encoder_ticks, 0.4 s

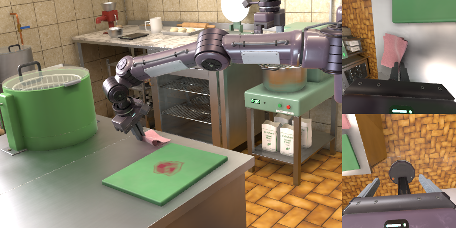R joints 162 4 -124 107 -37 61 -159, 374 31 1152, 0 0 -100, 0 -100 0, 110. L joints 95 28 -140 29 -44 66 -62, 670 362 908, 9 -44 -89, 0 90 -44, 4. Torso joints 711. Camera -352 1247 1443, 66 -67 -33, -73 -68 -9
3891,2091,633,3265,1632,2737,239,110,3128,2371,458,2381,1547,2802,1343,4,711

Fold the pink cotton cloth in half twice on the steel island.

3891,2091,634,3265,1631,2737,240,110,3141,2372,442,2378,1546,2819,1342,28,711
